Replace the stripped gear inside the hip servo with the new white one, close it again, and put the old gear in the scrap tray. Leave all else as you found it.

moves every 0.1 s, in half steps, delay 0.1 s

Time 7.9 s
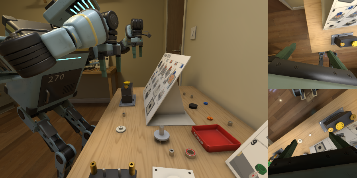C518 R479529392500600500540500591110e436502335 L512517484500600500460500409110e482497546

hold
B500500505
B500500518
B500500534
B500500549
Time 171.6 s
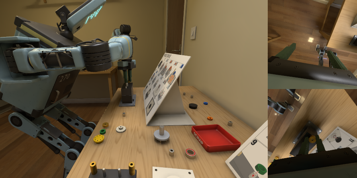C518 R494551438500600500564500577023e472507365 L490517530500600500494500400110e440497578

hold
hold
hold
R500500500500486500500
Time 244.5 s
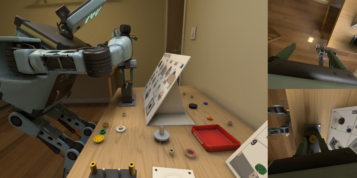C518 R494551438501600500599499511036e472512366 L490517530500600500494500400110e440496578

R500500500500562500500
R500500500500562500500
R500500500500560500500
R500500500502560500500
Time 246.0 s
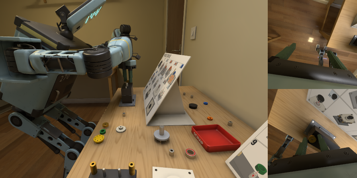C518 R494551438501600500572499430030e472513366 L490517530500600500494500400110e440496578

R500500500500500500494
hold
R500500500500500500494
hold
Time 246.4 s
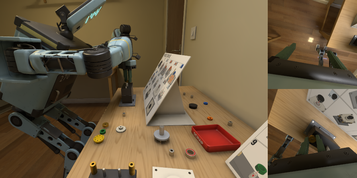C518 R494551438501600500572499430024e472513366 L490517530500600500494500400110e440496578

R500500500500500500494
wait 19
R500500500500494500500
R500500500500484500500
R500500500500474500500
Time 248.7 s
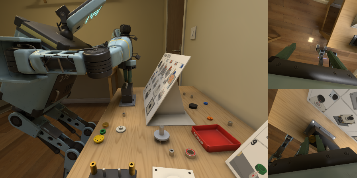C518 R494551438501600500574499433023e472513366 L490517530500600500494500400110e440496578

R500500500498470500500
R500500500498468500500
R500500500500468500500
R500500500500470500500
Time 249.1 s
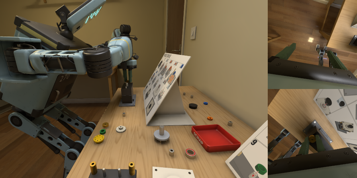C518 R494551438501600499587499451023e472512366 L490517530500600500494500400110e440496578

R500500500500470500500
R500500500500470500500
R500500500500470500500
R500500500500470500500
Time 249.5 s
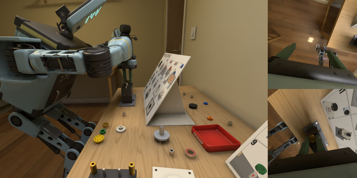C518 R494551438501600500596499472023e472512366 L490517530500600500494500400110e440496578

R500500500500468500500
R500500500500468500500
R500500500500470500500
R500500500498470500500
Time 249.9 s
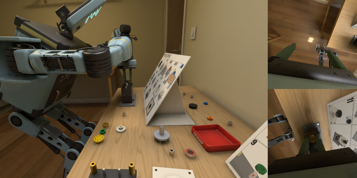C518 R494551438501600500600499496023e472512366 L490517530500600500494500400110e440496578

R500500500498470500500
R500500500500470500500
R500500500500470500500
R500500500500474500500
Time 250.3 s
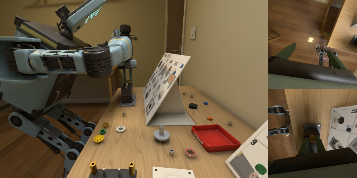C518 R494550438501600500598499519023e472512366 L490517530500600500494500400110e440496578

R500500500500486500500
hold
hold
R500500500500488500500
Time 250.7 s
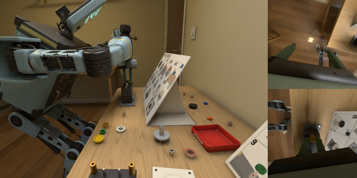C518 R494550438501600500596499528023e472512366 L490517530500600500494500400110e440496578

R500500500500460500500
R500500500500436500500
R500500500498428500500
R500500500498426500500
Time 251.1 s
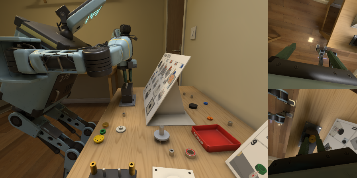C518 R494550438501600500577499563023e472511366 L490517530500600500494500400110e440496578

R500500500500426500500
R500500500500426502500
R500500500498426502500
R500500500498426500500
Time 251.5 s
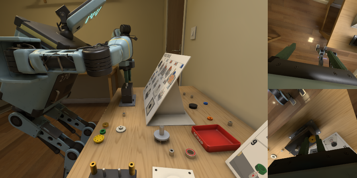C518 R494550438501600500538500592023e472511366 L490517530500600500494500400110e440496578

R500500500498426500500
R500500500498426500500
R500500500498426500500
R500500500498426500500
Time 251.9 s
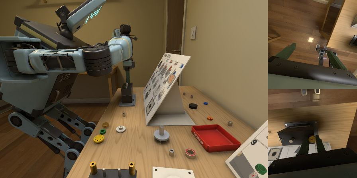C518 R494550438501600500483500599023e472511366 L490517530500600500494500400110e440496578

R500500500498426500500
R500500500498426500500
R500500500500438500500
R500500500500468500500
